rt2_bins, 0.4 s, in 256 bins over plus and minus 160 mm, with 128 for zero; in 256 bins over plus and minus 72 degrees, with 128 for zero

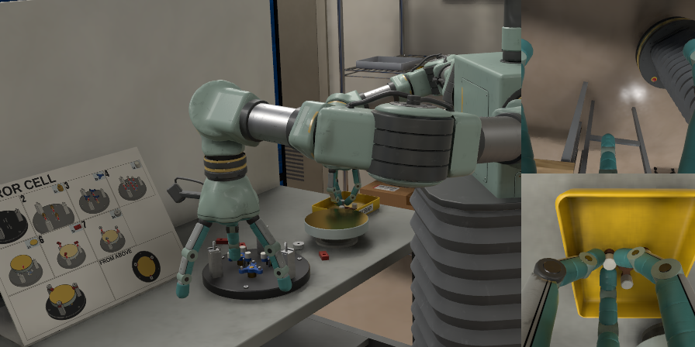R 276 -591 29, 0 0 -100, -32 95 0, 10, tips 0 -12 148, 12 8 148, -10 6 146. L 535 283 213, 0 0 -100, 0 -100 0, 142, tips 0 82 147, 71 -41 147, -71 -41 147. Base. Camera 491 1294 647, 0 -96 -27, -100 2 -6

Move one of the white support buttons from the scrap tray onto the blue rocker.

0 149 165 159 128 128 146 255 128 128 128 128 128 128 128 128 128 128 128 128 128 128 128 0 128 128 128 128 128 128 128 128 128 128 128 128
